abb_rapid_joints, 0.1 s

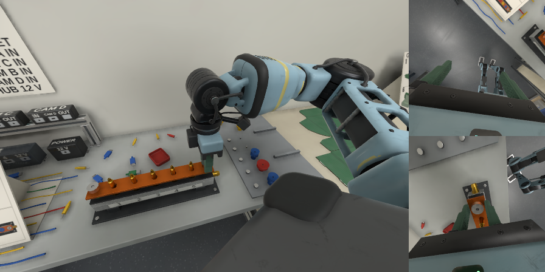R joints 129 58 -92 126 -81 92 4, 408 -244 105, 0 0 -100, -90 44 0, 34. L joints 148 58 -82 112 119 -114 61, 399 290 292, 0 0 -100, 0 -100 0, 110. Torso joints 380. Base. Head -40 40. Camera 189 -54 442, 59 -49 -64, -64 -77 0
T_ROB_R: MoveAbsJ [129.4,57.8,-92.0,126.1,-81.3,92.4,4.3], vmax, fine, tool0;
T_ROB_R: g_MoveTo 34.3;
T_ROB_L: MoveAbsJ [148.4,58.0,-81.9,111.7,118.7,-113.6,61.1], vmax, fine, tool0;
T_ROB_L: g_MoveTo 110.0;
Set_torso [379.8];
Set_base [0.0,0.0,0.0];
Set_head [-39.9,40.0];

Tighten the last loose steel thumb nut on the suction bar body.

T_ROB_R: MoveAbsJ [128.4,58.0,-90.7,126.3,-81.6,92.9,-22.6], vmax, fine, tool0;
T_ROB_L: MoveAbsJ [148.5,58.0,-81.9,111.7,118.7,-113.6,61.1], vmax, fine, tool0;
Set_base [0.0,0.1,0.0];
